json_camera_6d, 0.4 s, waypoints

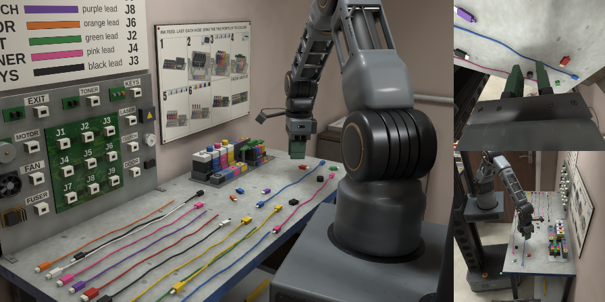R 190 5 1160, 0 95 32, 0 -32 95, 25. Base. Camera 1301, 0 -95 -32
{"arm": {"position": [0.190, 0.005, 1.160], "rotation": [-1.000, 0.001, -0.002, -0.002, -0.315, 0.949], "gripper": 0.025}, "base": [0.000, 0.000, 0.000]}

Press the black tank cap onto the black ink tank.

{"arm": {"position": [0.250, 0.042, 1.164], "rotation": [-0.935, -0.107, 0.338, 0.354, -0.297, 0.887], "gripper": 0.025}, "base": [0.000, 0.000, 0.000]}
